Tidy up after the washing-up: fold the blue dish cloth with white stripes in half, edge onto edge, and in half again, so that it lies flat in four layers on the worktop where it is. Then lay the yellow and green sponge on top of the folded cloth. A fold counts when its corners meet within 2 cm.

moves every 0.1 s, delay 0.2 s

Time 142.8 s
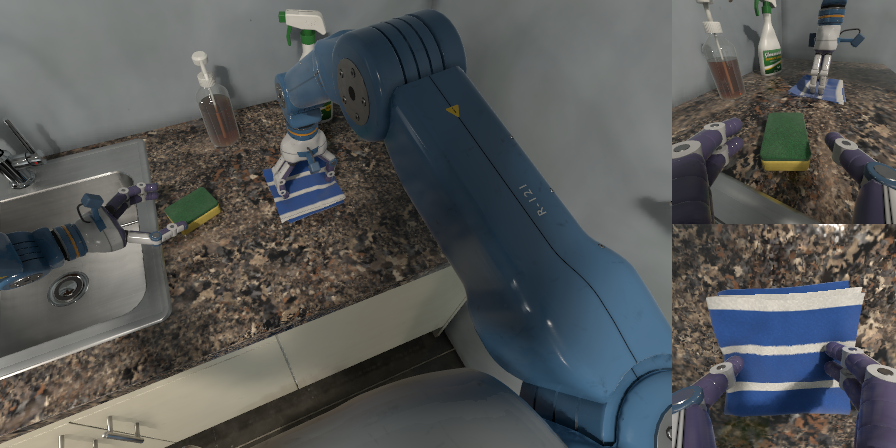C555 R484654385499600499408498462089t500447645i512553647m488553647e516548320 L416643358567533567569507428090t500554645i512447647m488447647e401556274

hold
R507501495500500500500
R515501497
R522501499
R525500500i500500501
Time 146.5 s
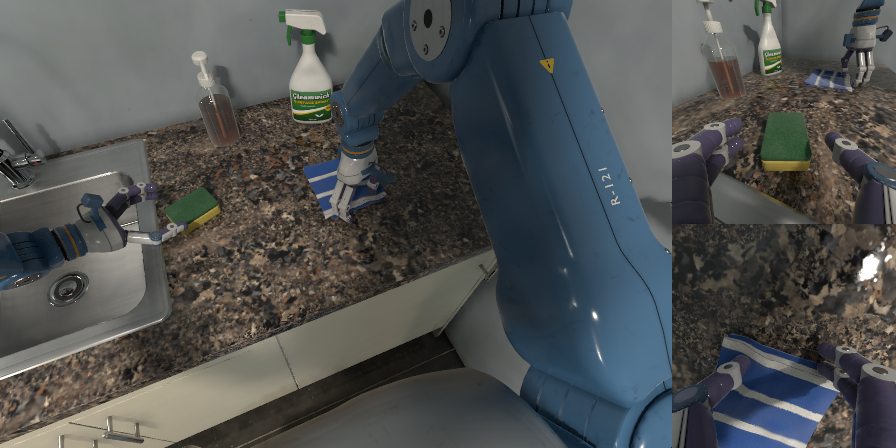C555 R513654371507600495433501426074t500454645i512545647m488545647e531533319 L416643358567533567569507428090t500554645i512447647m488447647e402556274

R502502499t500498500i500503500m500504500
R503502499500501500500
R503502499500502500500t500495500i500504500m500506500
R504502499t500495500m500506500
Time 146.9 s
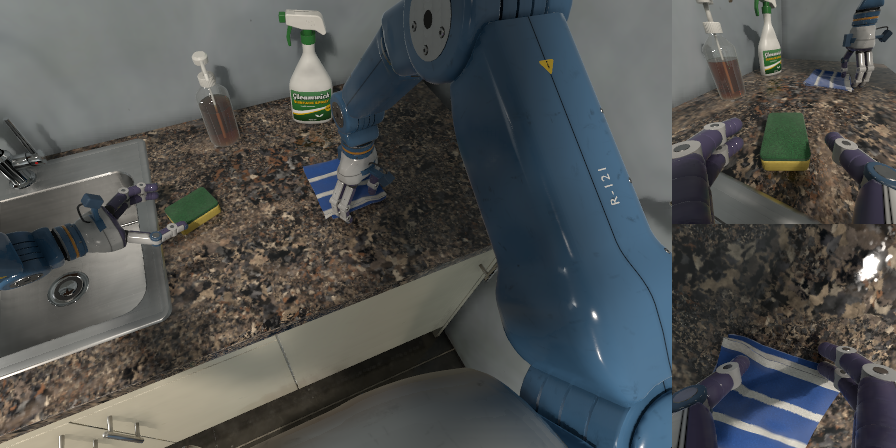C555 R513654372507600495433501426075t500453645i512546647m488545646e531534320 L416643358567533567569507428090t500554645i512447647m488447647e402556274

R504502500500502499500t500494500m500506500
Rm500506501
hold
hold
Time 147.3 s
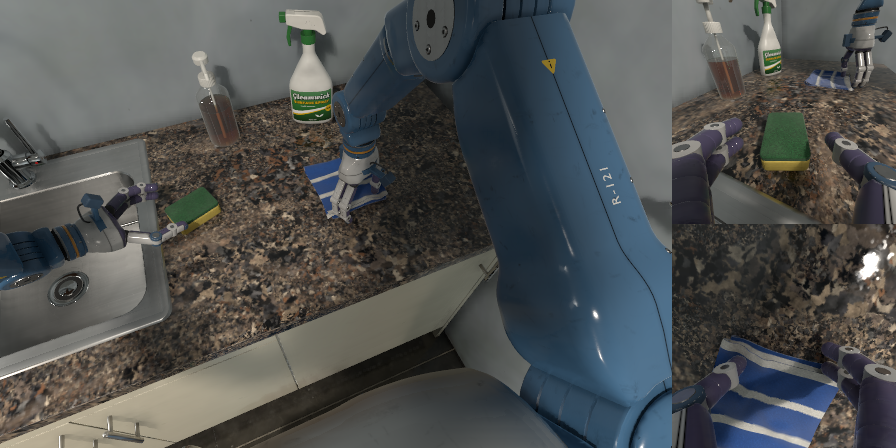C555 R514654372507600495431501427083t500449645i512549647m488550646e531534320 L416643358567533567569507428090t500554645i512447647m488447647e401556274

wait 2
Rt500500501m500502500
R501501498 L501503499
R501499498t500501500 L503509501
R501495498m500502500 L505514502
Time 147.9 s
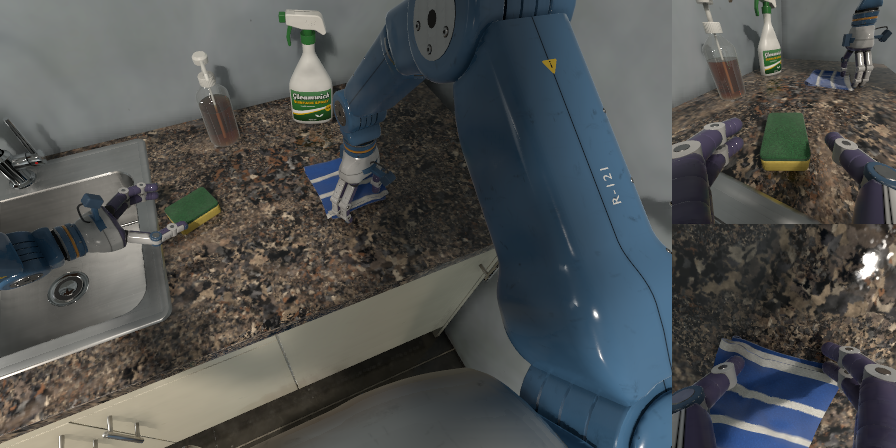C555 R514654372506600495431501428085t500448645i512549647m488550647e531534320 L416643358567533567569507428090t500554645i512447647m488447647e401556274

R502490498500500500500m500501500 L505515502
R503482499t500503500i500498500m500498500 L505515501
R506474499t500504500i500497500m500496500 L505514501
R514469500t500501500i500501500m500498500 L504510500500500500500t500491500i500505500m500504500
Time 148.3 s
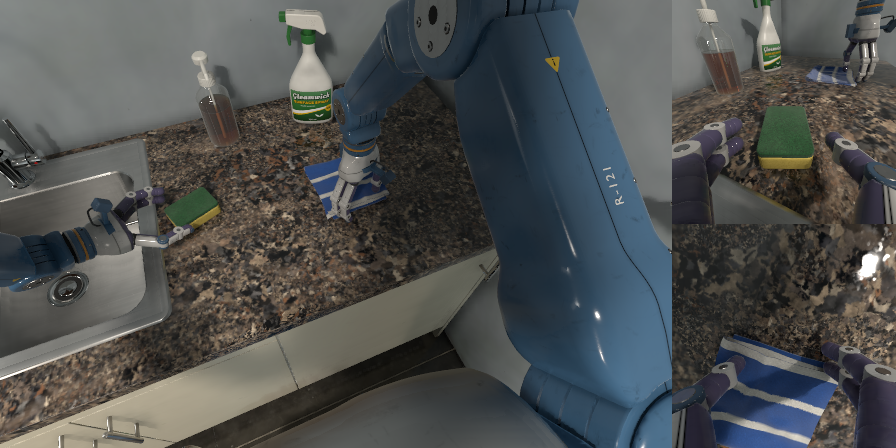C555 R514652371507600495431501428085t500449646i512549647m488552647e532532319 L418648359567533567569507428090t500554645i512447647m488447647e403560275

R526466504t500499500
R538468508 Lt500493500i500505500m500504500
R546473510 Lt500499500i500505500m500504500
R550478511 Lt500501500i500505500m500504500
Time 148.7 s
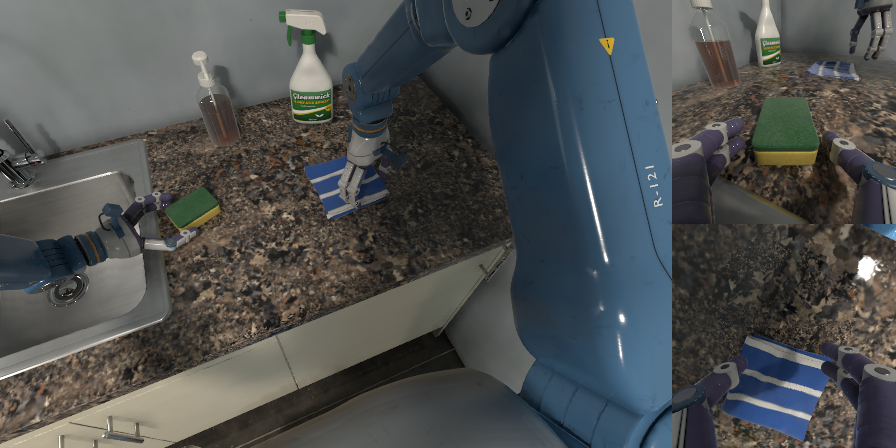C555 R519641373506600495431501427081t500451646i512548647m488549647e539525316 L419653360567533566568506427081t500548645i512450647m488449647e404565277

R551480512 Lt500505500i500505500m500504500
R549480511 Lt500505500i500505500m500504500
R546481510 L501499497i500505500m500504500
R539484507500501498500 L501499497i500505500m500505500
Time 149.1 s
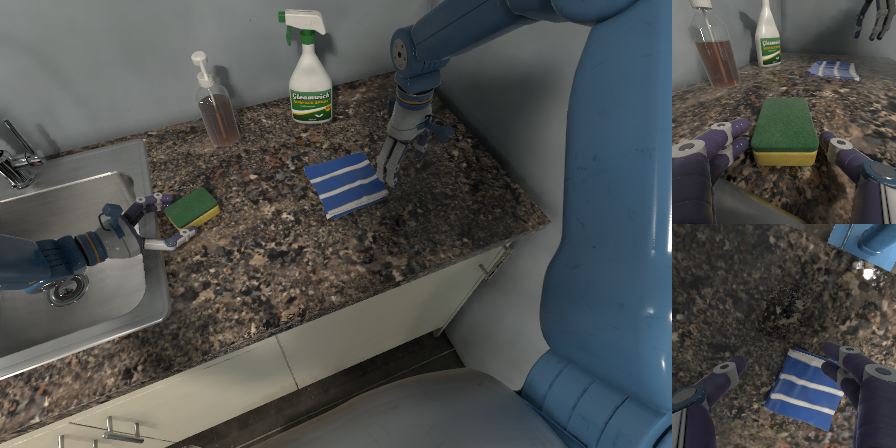C555 R537631378505600495431500427083t500450646i512549647m488549647e558522315 L419653360567533566568507427076t500548645i512455647m488454647e404565277

R530488504 Li500505500m500505500
R518493501 Li500505500m500505500
R509496500 Li500505500m500505500
Li500505500m500505500
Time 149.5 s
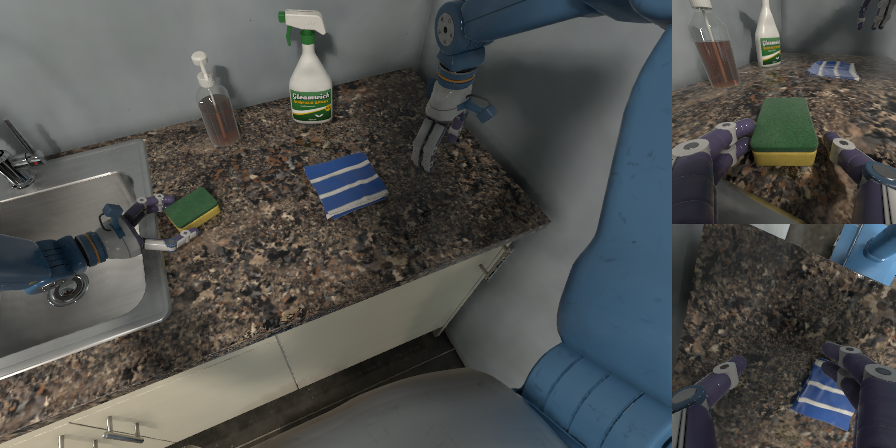C555 R552625382506600495431500428083t500450646i512549647m488549647e570523313 L419653360567533566569507427074t500551645i512461647m488458647e404565277

R503499497 Li500505500m500505500
Li500505500m500505500
Li500505500m500505500
Li500505500m500505500
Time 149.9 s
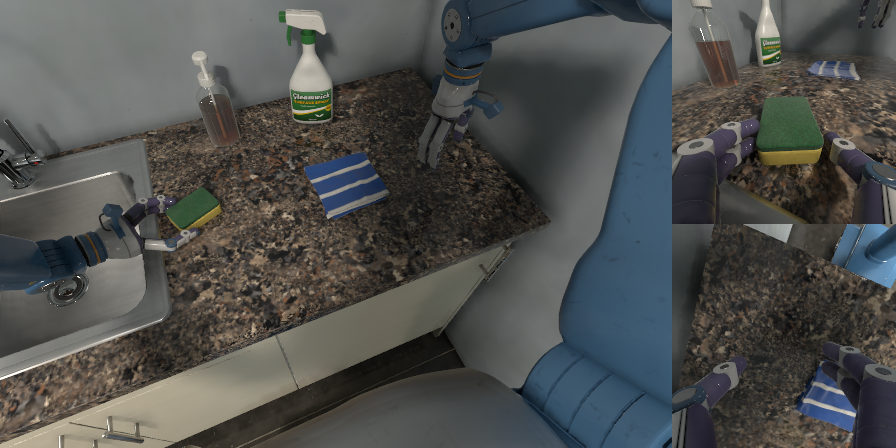C555 R554624382507600495431501428083t500450646i512549647m488549647e572524313 L419653360567533566569506427069t500551645i512466647m488464647e404565277

R503499497 Li500505500m500506500
Li500505500m500506500
Li500505500m500506500
Li500505500m500506500
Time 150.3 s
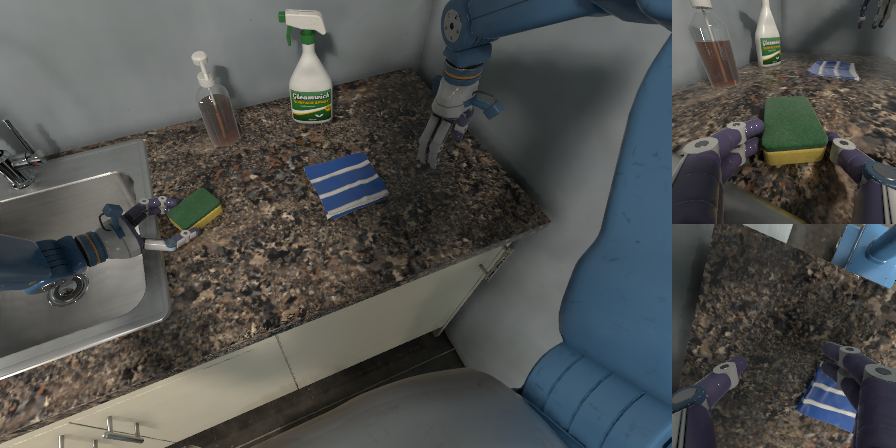C555 R554624382507600495431501428083t500450646i512549647m488549647e571524313 L419653360567533566569507427064t500552645i512471647m488470647e404565277

Li500505500m500506500
Li500506500m500506500
Li500506499m500507499
Li500506499m500507499
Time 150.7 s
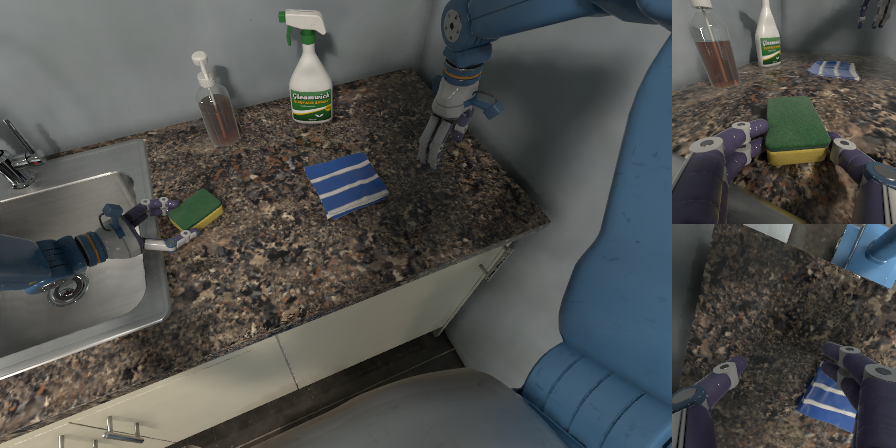C555 R554624382507600495431501428083t500450646i512549647m488549647e571524313 L419653360567533566569507427060t500552645i512476647m488475647e404565277

Li500506499m500507499
Li500505500m500506499
Li500505500m500506499
Li500505500m500506500
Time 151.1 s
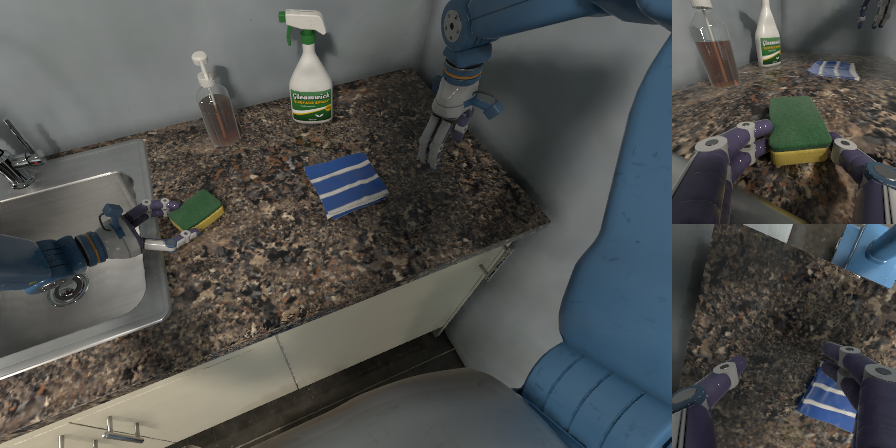C555 R554624382507600495431501428083t500450646i512549647m488549647e571524313 L419653360567533566569507427055t500553645i512481647m488480647e404565277

L501496498i500506500
L504485498i500506499m500506499
L509474500i500507499m500508499
L519468503500501500500i500507499m500508499
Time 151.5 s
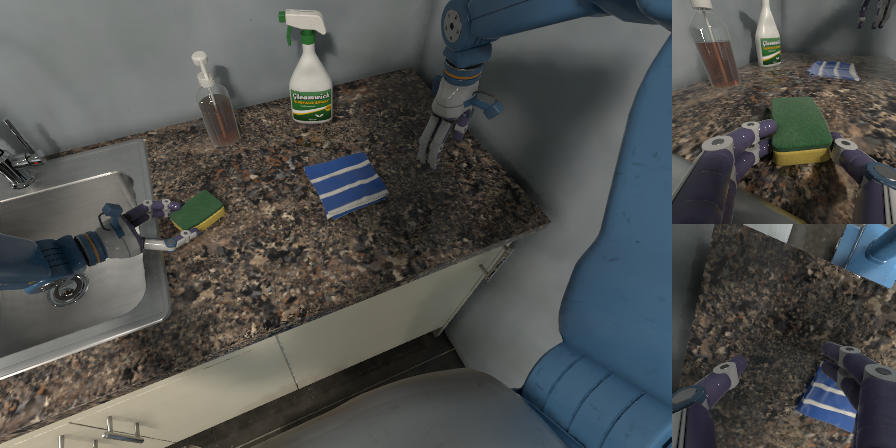C555 R554624382507600495431501428083t500450646i512549647m488549647e571524313 L419652360567533566569506428052t500554645i512485647m488484648e404565277

L530471507500503500500
L541478511500504500500i500506500m500508499
L548486514500505500500i500506499m500508498
L551491515500506500500i500507499m500508498
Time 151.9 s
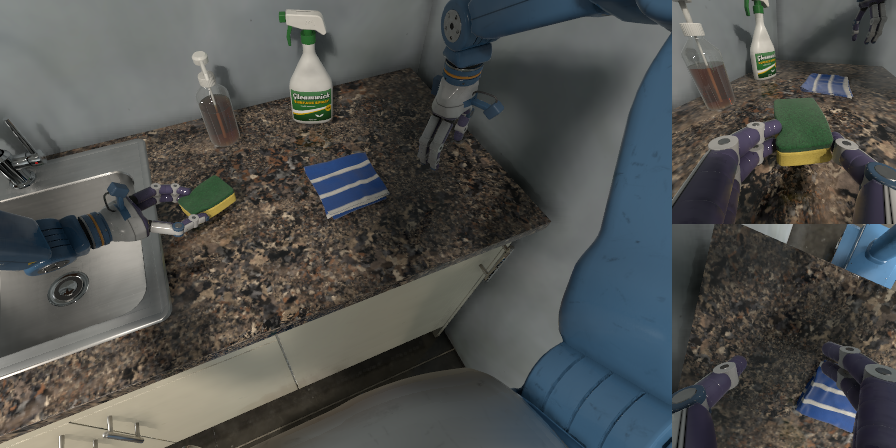C555 R554624383507600495431501428083t500450646i512549647m488549647e571524314 L428641363569533565567507426049t500555645i512490647m488488648e408554278

L553494515500507499500i500507499m500509498
L553495515501506499500i500507499
L554496514501506499500i500507499m500508499
L553499514500506500500t500491501i500504498m500505498
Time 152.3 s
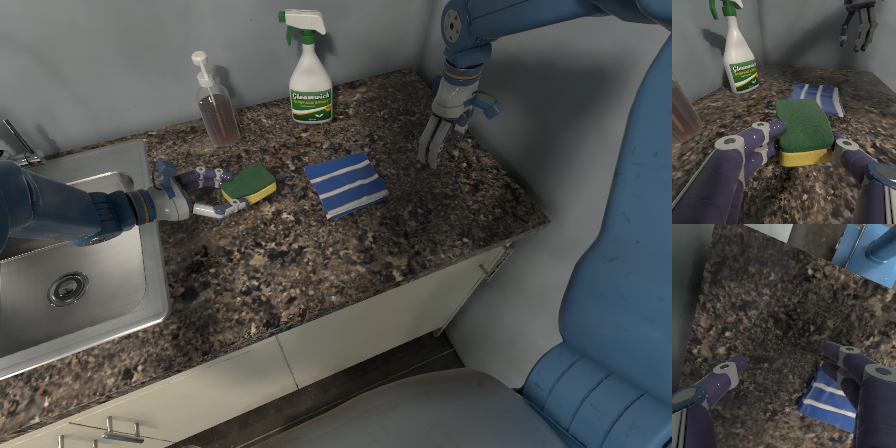C555 R554624382507600495431501428083t500450646i512549647m488549647e571524313 L449638370574533558560506420045t500555645i512494648m488492648e423552283

L554501514500506500500t500488500i500505497m500506497
L554504514501506499500
L553506513501506499500i500504498
L549507511500505499500
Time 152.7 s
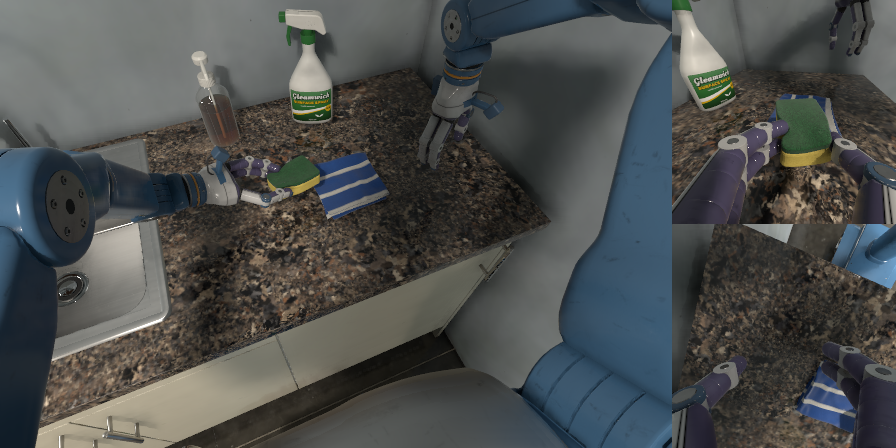C555 R554624382507600495431501428083t500450646i512549647m488549647e571524313 L471638377579533552553506416039t500552645i512497647m488494648e437556288

L545507509500504499500
L535505504501503500500
L524503500501502500500
L512500497
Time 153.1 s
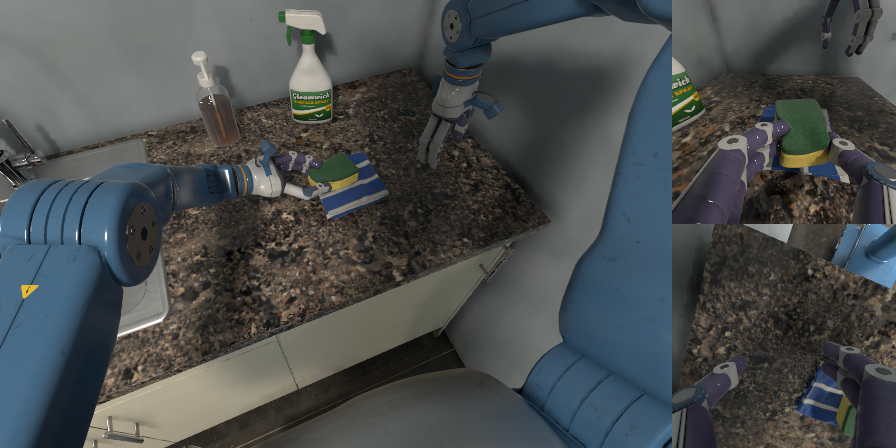C555 R554624382507600495431501428083t500450646i512549647m488549647e571524313 L491642383583533546547506412037t500550645i512497646m488494648e447567290

hold
hold
L502496493
hold
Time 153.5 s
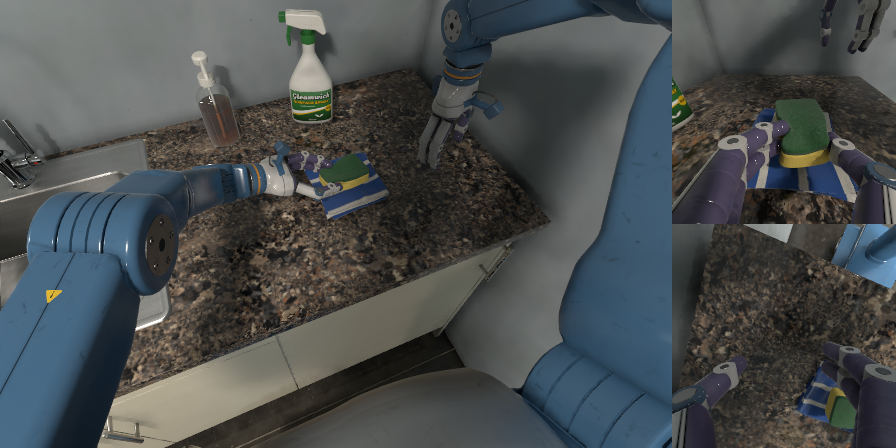C555 R554624382507600495431501428083t500450646i512549647m488549647e571524313 L495643384583533545546506411037t500550645i512497646m488494648e449572290

hold
L503500493
L505506494499501499500
L506509494
L505509493
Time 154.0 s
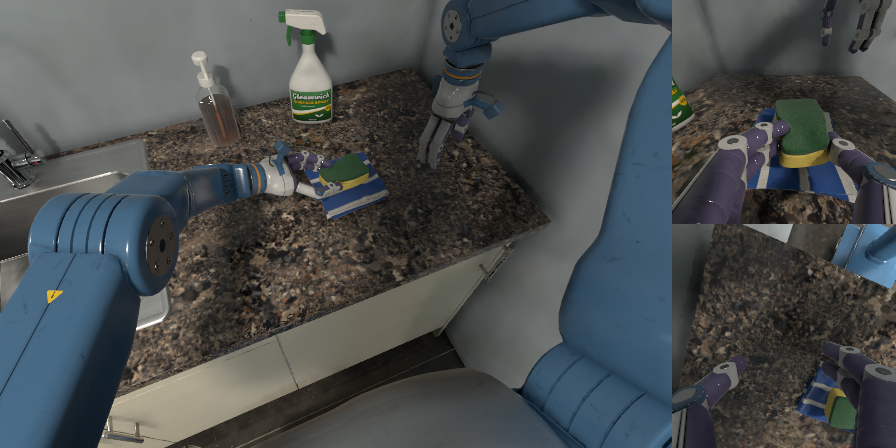C555 R554624383507600495431501428083t500450646i512549647m488549647e571524313 L495644385583533545546506411037t500550645i512497646m488494648e449572290

L504506491
L504504490
L504501490501500500500
hold
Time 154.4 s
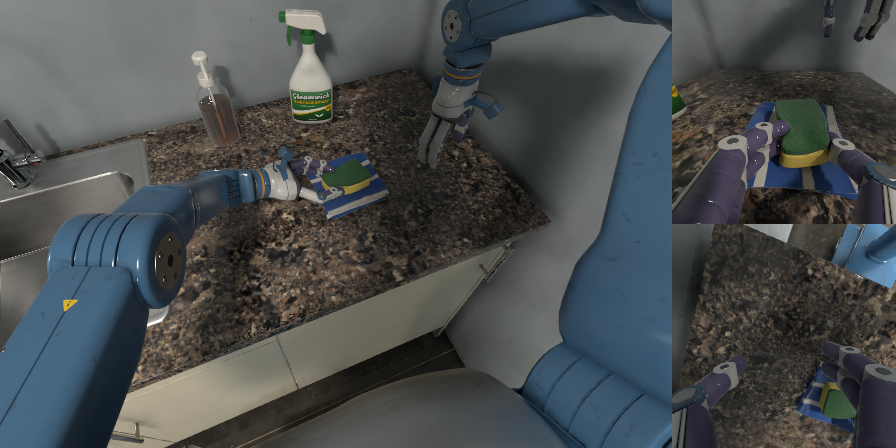C555 R554624382507600495431501428083t500450646i512549647m488549647e571524313 L496649385583533545545505411037t500550645i512497646m488494648e449580290

hold
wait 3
L503496489
L503497488
hold
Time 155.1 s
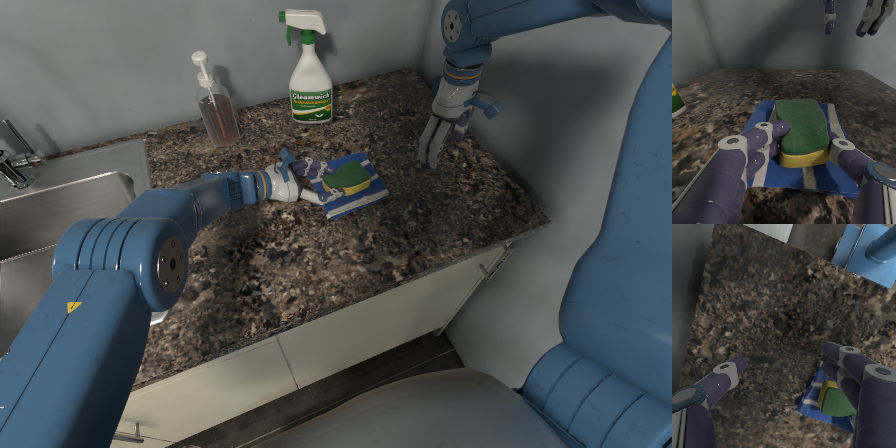C555 R554624382507600495431501428083t500450646i512549647m488549647e571524313 L496650386583533545546506411037t500550645i512497646m488494648e449581290

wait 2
Li500498500m500500499
L503496489t500497501i500479503m500481502
L503496488t500499501i500464502m500469501
L503496488t500500501i500462499m500467499
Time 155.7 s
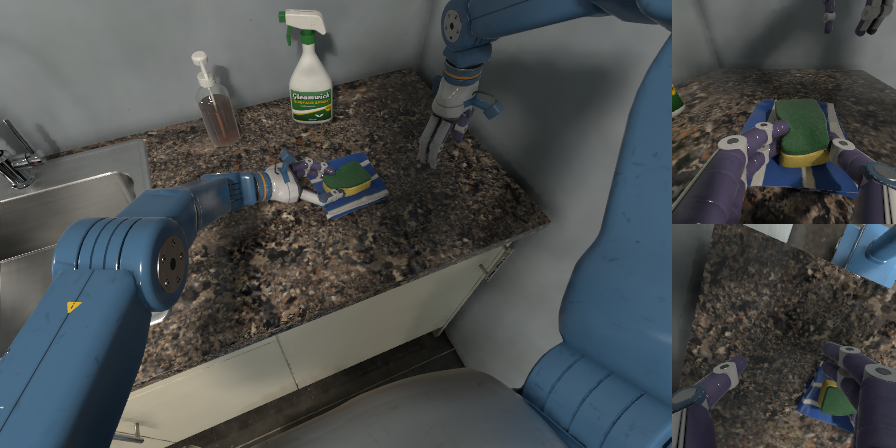C555 R554624382507600495431501428083t500450646i512549647m488549647e571524313 L496650385583533545546506411038t500550645i512497647m488493648e449581290

L503496488t500501500i500466496m500469496
L504497488t500501500i500482497m500482497
Li500493498m500492498
L504497489
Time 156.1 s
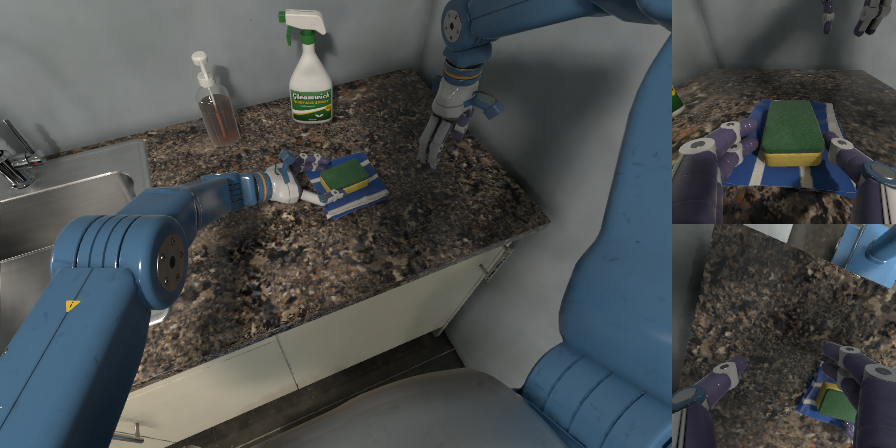C555 R554624382507600495431501428083t500450646i512549647m488549647e571524313 L496650385583532545546507411074t500550646i512458648m488459648e449580290

Li500501500
L503497489
L503497489
L503496489
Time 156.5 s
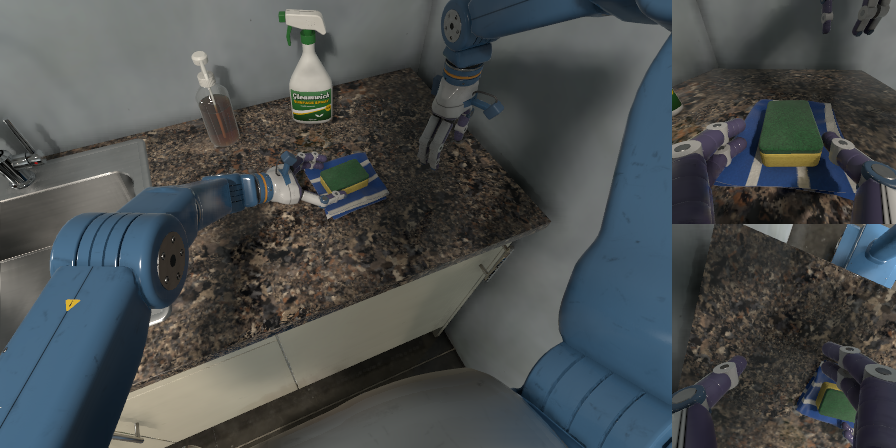C555 R554624382507600495431501428083t500450646i512549647m488549647e571524313 L497650384583532545546506411082t500550646i512451646m488451646e449580290

L504496489
hold
hold
hold
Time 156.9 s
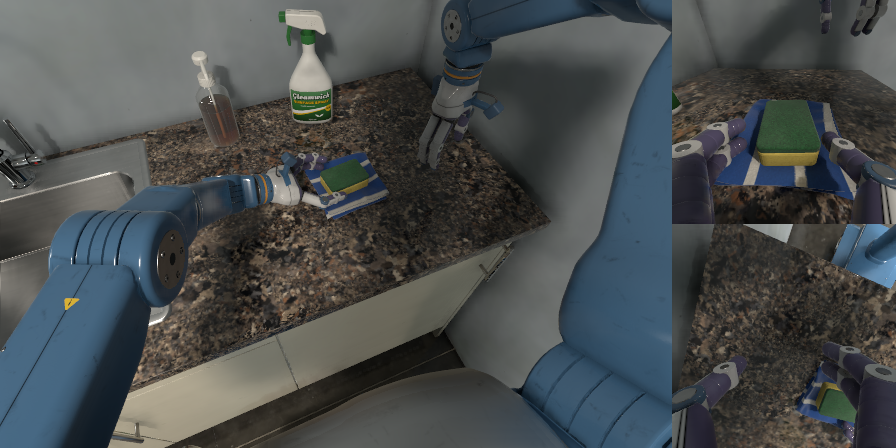C555 R554624382507600495431501428083t500450646i512549647m488549647e571524313 L497650384583533545546506411082t500550646i512451646m488451646e450579290

L501493491
L500488491
L495479489
L489473484
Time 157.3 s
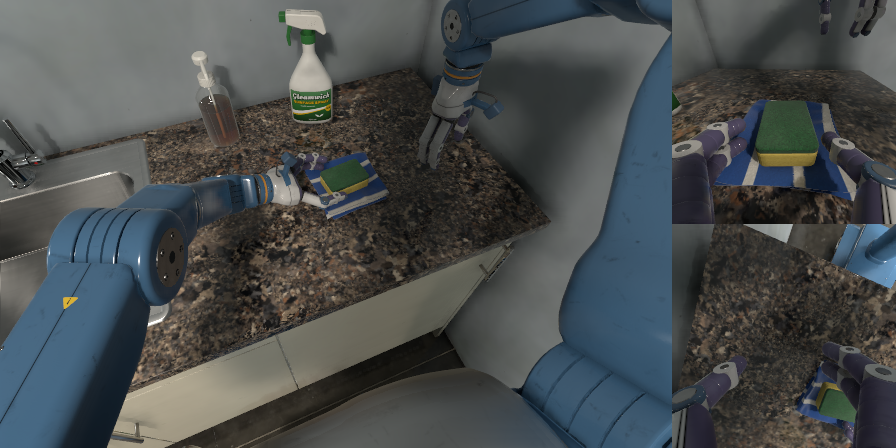C555 R554624382507600495431501428083t500450646i512549647m488549647e571524313 L497649383583533545546506411082t500550646i512451646m488451646e450578290

L478469477500499500500
L469471471500498500500
L463473468500498499500
L459477467500498499500
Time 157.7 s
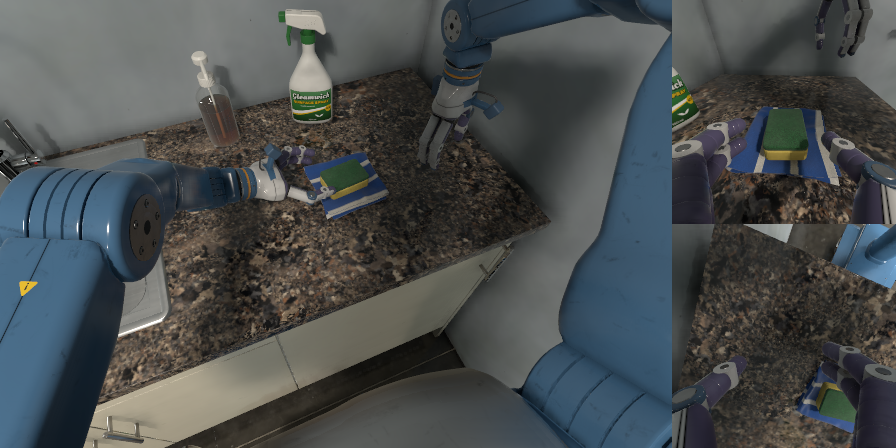C555 R554624382507600494431501428083t500450646i512549647m488549647e571524313 L489639378582533547548507412082t500550646i512451646m488451646e449564290

L458481467499497500500
L458482468499497500500
L461483469500498500500
L464484471500498499500
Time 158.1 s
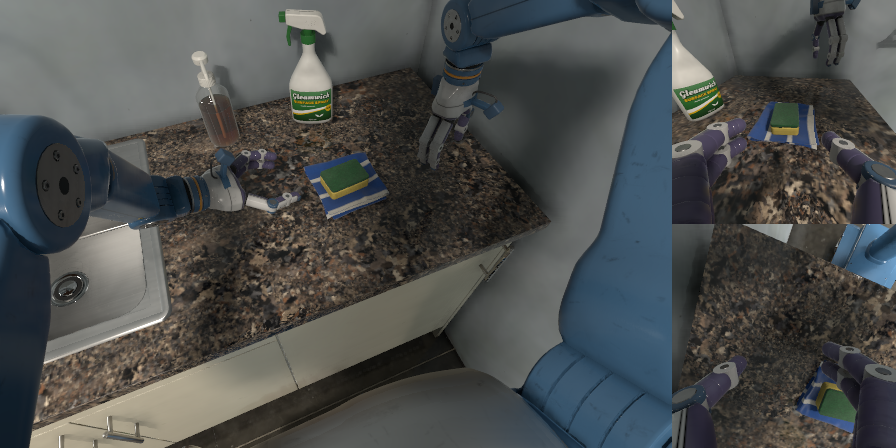C555 R554624382507600495431501428083t500450646i512549647m488549647e571524313 L471631366579533551552507415082t500550646i512451646m488451646e443547286

L473488478
L483492485500499500500
L492496492
hold
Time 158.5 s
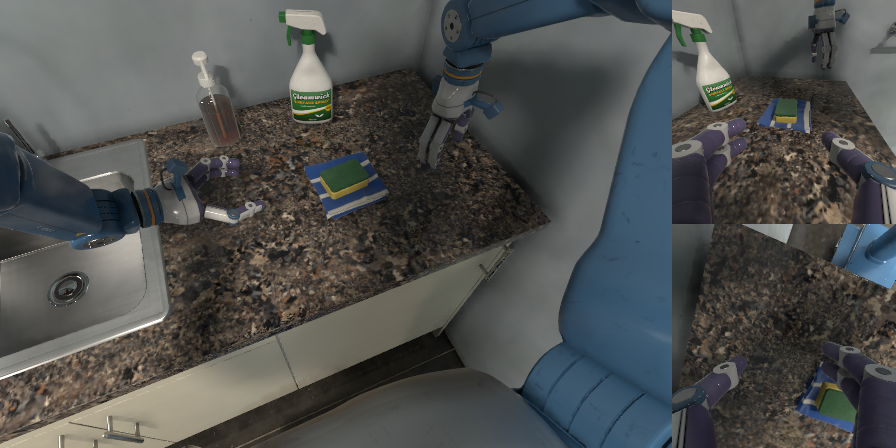C555 R554624383507600495431501428083t500450646i512549647m488549647e572524314 L458625357578532554555507417082t500550646i512451646m488451646e432537280

hold
hold
hold
hold
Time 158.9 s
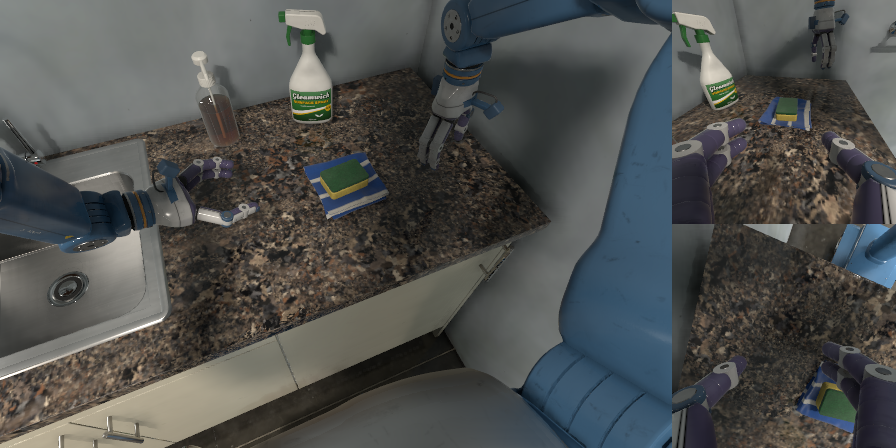C555 R554624382507600495431501428083t500450646i512549647m488549647e571524313 L456625356577533554555507417082t500550646i512451646m488451646e429536279

hold
hold
hold
hold
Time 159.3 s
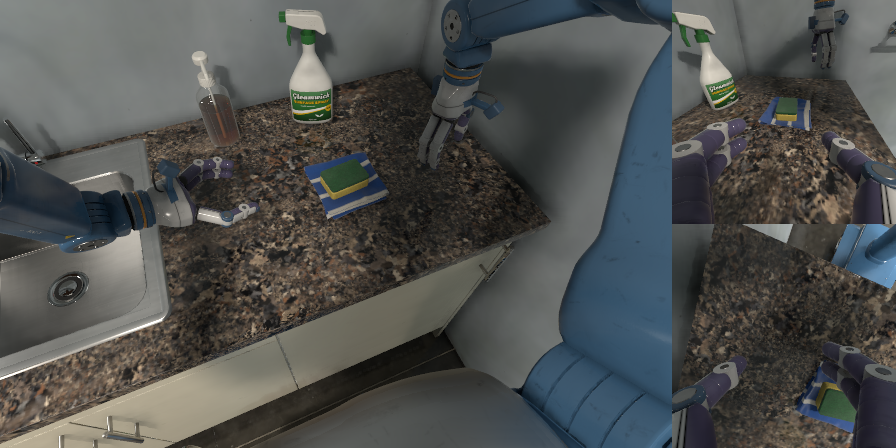C555 R554624382507600495431501428083t500450646i512549647m488549647e571524313 L456625356577533554555507417082t500550646i512451646m488451646e429536279

hold
hold
hold
hold
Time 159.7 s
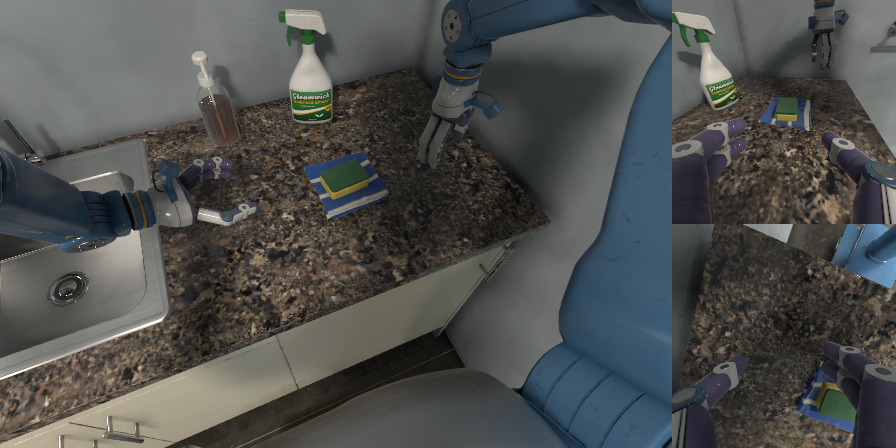C555 R554624382507600495431501428083t500450646i512549647m488549647e571524313 L456625356577533554555507417082t500550646i512451646m488451646e429536279

done
